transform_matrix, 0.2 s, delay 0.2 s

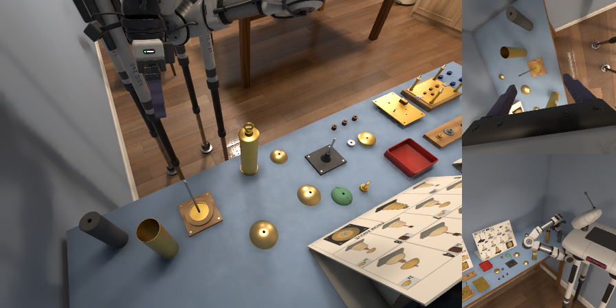R 519 -207 306, 24 -27 -93, -92 25 -31, 94. Base. Camera 918 -294 618, -50 32 -81, 61 79 -7
matrix: -0.318 -0.917 0.242 0.519 -0.930 0.252 -0.268 -0.207 0.185 -0.311 -0.932 0.306; gripper: 0.094
base: 0.000 0.000 0.000

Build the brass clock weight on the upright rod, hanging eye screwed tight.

matrix: -0.736 -0.624 0.264 0.526 -0.677 0.680 -0.282 -0.279 -0.003 -0.386 -0.922 0.285; gripper: 0.091
